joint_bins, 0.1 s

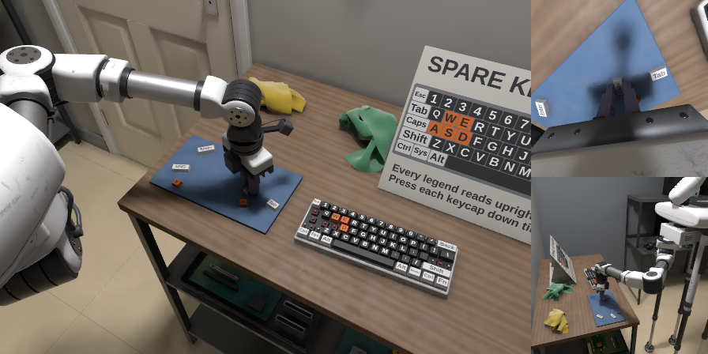R joints -52 91 100 122 95 81 -45, 642 -62 845, 0 0 -100, -43 -90 -1, 15. Torso joints 646. Base. Camera 131 -406 1571, 56 34 -75, 46 -88 -5

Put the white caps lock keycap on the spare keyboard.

127 129 125 128 125 129 129 30 128 128 128 128
